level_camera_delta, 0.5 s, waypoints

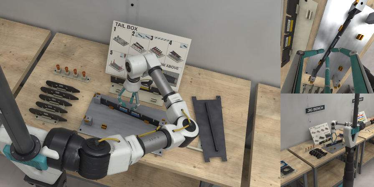R 30 1362 906, -5 100 -5, -41 -7 -91, 28, tips 0 -18 200, 19 11 200, -18 11 200. Base. Camera 1446, 5 81 58, 100 -6 0

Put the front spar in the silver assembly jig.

R549492642506484495501t500498500i499499500m499500499 B500500500
